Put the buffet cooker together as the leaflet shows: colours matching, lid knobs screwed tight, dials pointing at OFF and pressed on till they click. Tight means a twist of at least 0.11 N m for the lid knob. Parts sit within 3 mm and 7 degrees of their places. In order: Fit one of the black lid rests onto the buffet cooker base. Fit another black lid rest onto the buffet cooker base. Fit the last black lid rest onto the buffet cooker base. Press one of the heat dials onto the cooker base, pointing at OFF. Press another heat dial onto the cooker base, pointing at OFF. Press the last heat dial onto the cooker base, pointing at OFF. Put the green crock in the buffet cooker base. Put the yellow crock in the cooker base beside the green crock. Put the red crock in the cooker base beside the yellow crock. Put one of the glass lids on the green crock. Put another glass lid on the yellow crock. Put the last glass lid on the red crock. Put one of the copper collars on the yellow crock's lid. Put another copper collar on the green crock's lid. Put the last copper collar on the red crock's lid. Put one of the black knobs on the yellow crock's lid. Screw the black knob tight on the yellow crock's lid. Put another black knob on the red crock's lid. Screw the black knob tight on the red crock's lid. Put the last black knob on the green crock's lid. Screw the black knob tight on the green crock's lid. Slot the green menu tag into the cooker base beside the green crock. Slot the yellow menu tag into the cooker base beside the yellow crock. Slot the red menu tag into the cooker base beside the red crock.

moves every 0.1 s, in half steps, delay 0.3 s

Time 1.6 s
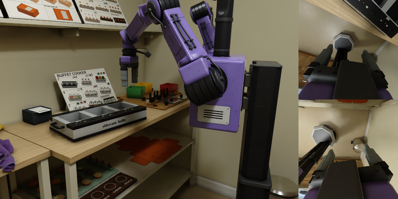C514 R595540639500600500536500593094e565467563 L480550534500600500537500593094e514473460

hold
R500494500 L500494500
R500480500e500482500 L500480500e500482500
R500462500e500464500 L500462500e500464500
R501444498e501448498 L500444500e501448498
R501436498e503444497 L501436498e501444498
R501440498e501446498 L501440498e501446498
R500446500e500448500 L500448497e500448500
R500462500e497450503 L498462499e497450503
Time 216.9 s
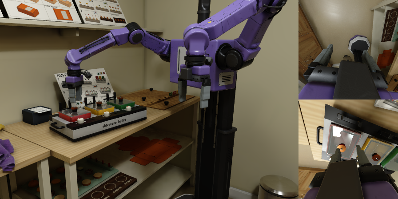C514 R408575564499600500524500597050e484487582 L541552453500600500442500582094e611460481

R543504659501496498496
R547508657501496498497
R553512656501494498500
R557516655e498464554
R561518653501496498500e497468556
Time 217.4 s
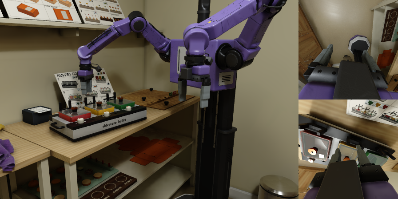C514 R416574597500600500521500598050e486473591 L541552453500600500442500582094e611460481

R563520650501496498500e494472559
R566520647e492474567
R570522645500496500505e491476574
R574522643502496501500
R580524643502494501497
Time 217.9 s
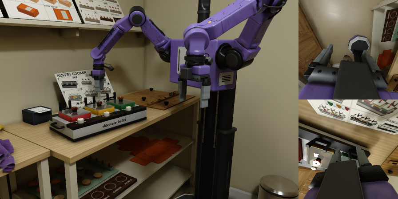C514 R428578629500600500517500598050e485466604 L541552453500600500442500582094e611460481

R584524639
R586526635501496498500
R589526632501496498500
R592528632501496498500
R596528631501496498500e509506600
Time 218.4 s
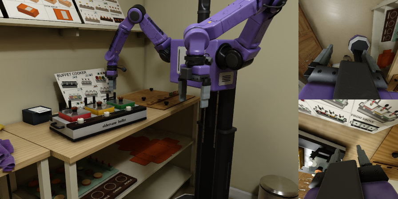C514 R445582658500600499514501599052e484462623 L541552453500600500442500582094e611460481

R599528628501496498500e512510600
R603530626501496498500e513516595
R605532623501496498500e506526585
R608534620503496500500e494538571
R608536617503496500500e480550562
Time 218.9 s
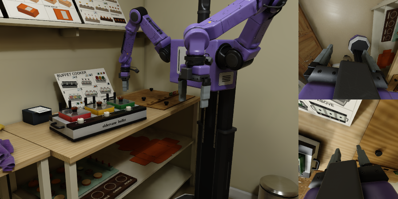C514 R465588685500600499511501599052e486463645 L541552453500600500442500582094e611460481

R604540609e476560561
R595546598503498500500e476568561
R569552570e483564554
R541550544e486554541
R516536519e490534523
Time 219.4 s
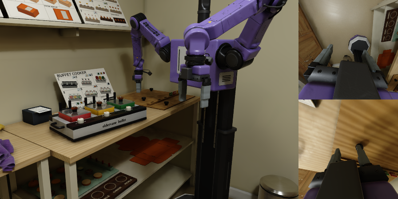C514 R487597708501600499508501600052e484474660 L541552453500600500442500582094e611460481

R505518507
hold
hold
hold
hold
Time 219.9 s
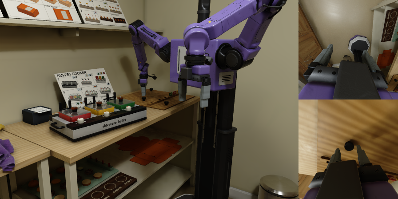C514 R492604713501600500508500600052e482481665 L541552453500600500442500582094e611460481

hold
hold
R499500502
hold
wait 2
R499518504499498502500
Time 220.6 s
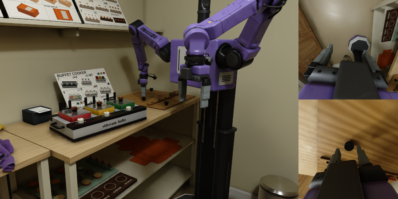C514 R492604713501600500508500600052e482481665 L541552453500600500442500582094e611460481

R498536506
R498548506
R500544503
R500530500
hold
R500502500
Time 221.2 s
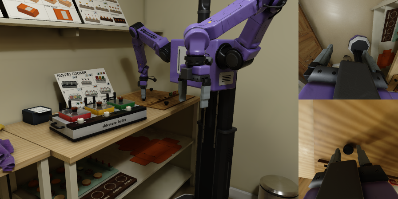C514 R492610714500600499507501600052e482485669 L541552454500600500442500582094e611460481

hold
R502498501500500500460
R500500500500500500460
R500500500500500500460
hold
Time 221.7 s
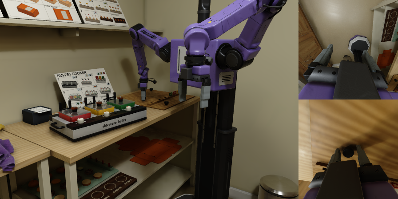C514 R492612714500600499507501600040e482486670 L541552453500600500442500582094e611460481

R500500500
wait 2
R489482491500494500500
R474462478500486500500
R444442452500460500500
R419434425500436500500
R399434402500416500500e487436402
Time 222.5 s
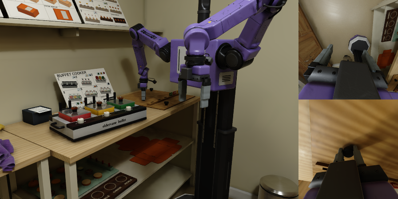C514 R491611714500600499506501600032e482484668 L541552454500600500442500582094e611460481

R394438390500406500500e489440393
R396442381500402500500
R400446377498400499500
R405448371498400499500
R411450368498400499500
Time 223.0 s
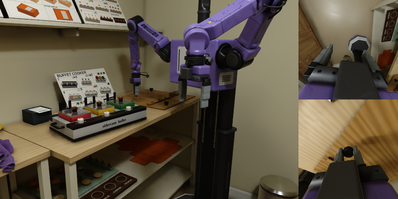C514 R473598697500600500457500590032e480471649 L541552453500600500442500582094e611460481

R416450361500400500500e523464406
R420452360499400502500e526470412
R427452355497398500500
R432454352498398499500
R438454349498398499500
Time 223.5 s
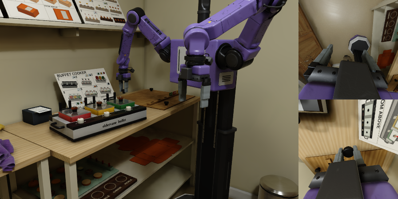C514 R454587670500600501408500539032e483463628 L541552453500600500442500582094e611460481

R445456347500400500500e535482441
R450456343497400500500e534484448
R457458341497398500500e532488454
R464458340497398500500e528490461
R473462339497398500500e523494467
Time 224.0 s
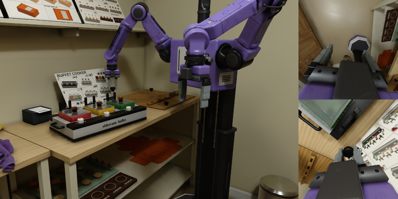C514 R440577639501600502406501467032e491459614 L541552453500600500442500582094e611460481

R480466337497398500500e518498470
R487472335497398500500
R494482339497408500500
R499498351498422499500
R502520391498450499500
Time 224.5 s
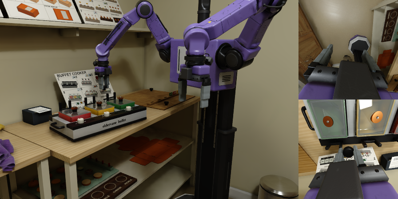C514 R434570605500600501453501412032e496458605 L541552453500600500442500582094e611460481

R501536435497474500500
R501534472497492500500
hold
R500506500
hold
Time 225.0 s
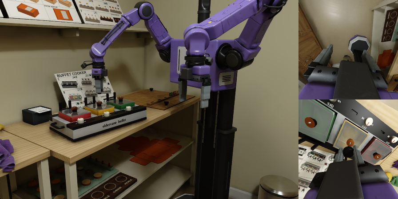C514 R434572580500600501495501400032e493462600 L541552453500600500442500582094e611460481

hold
hold
R496502502e501502493
R495508503
R496518505
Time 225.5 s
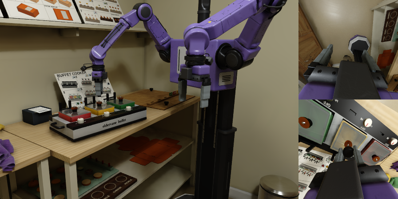C514 R434573580500600500495500400032e493462600 L541552453500600500442500582094e611460481

R497528503
R499534502
R500536500
R500526500
R500514500
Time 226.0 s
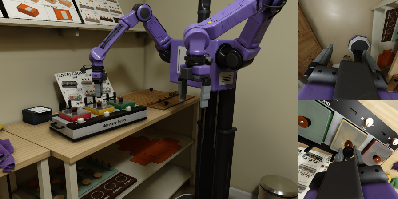C514 R433576580500600500495500400032e491464599 L541552453500600500442500582094e611460481

hold
hold
R500500500499500502500
hold
hold
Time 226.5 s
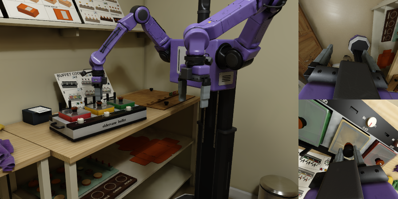C514 R433581581500600501495501400032e489466598 L541552453500600500442500582094e611460481

hold
R500500500497548500500
R500500500496596499500e516508466
R500500500497634497500
R501502498498646499500
R500502500498648499500
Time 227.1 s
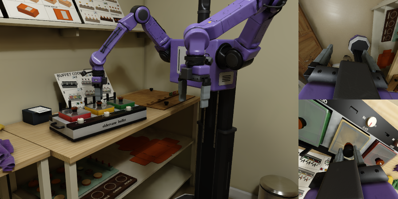C514 R433581581499600500483500401032e490466596 L541552453500600500442500582094e611460481

R500500500500648500500
R500500500500648500500
R500500500500648500500e510510479
R500500500500648500500e502504494
R498500499500648500500e496498505
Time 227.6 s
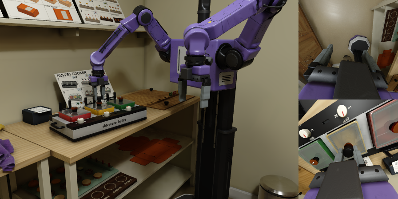C514 R433581580500600499406500465032e495469587 L541552453500600500442500582094e611460481

R500500500500648500500e500500500
R500500500500648500500e500502497
R500500500501648498500e500502500
R500500500501648498500e500502500
R500500500501648498500e499502502
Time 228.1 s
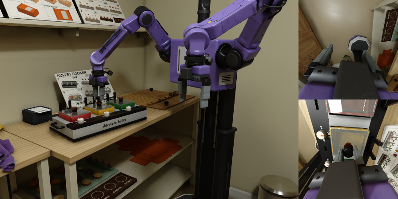C514 R433581580500600499425501566032e495469586 L541552453500600500442500582094e611460481

R500500500501648498500e501502496
R500500500500648500500e500502497
R499502502500648500500e497500500
R499502502498648499500e496500505
R499502502500648497500e496502502
